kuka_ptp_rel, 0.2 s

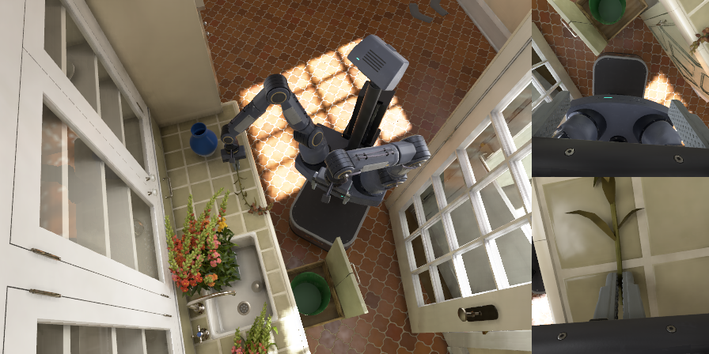R joints 15 11 -37 111 11 46 -100, 320 -454 977, 18 16 -97, 65 -76 0, 5. L joints -48 24 -6 58 -13 111 40, 377 24 1322, 0 0 -100, 0 -100 0, 110. Torso joints 556. Camera 869 100 2443, -35 -25 -90, -50 87 -4

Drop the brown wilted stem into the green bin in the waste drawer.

R: PTP_REL {A1 -2.18, A2 -3.41, A3 -0.12, A4 -0.46, A5 -3.14, A6 2.77, A7 3.14}
R: GRIP(0.0)
L: PTP_REL {A1 0.53, A2 -2.98, A3 0.32, A4 6.94, A5 -0.54, A6 -5.38, A7 -1.54}
L: GRIP(70.0)
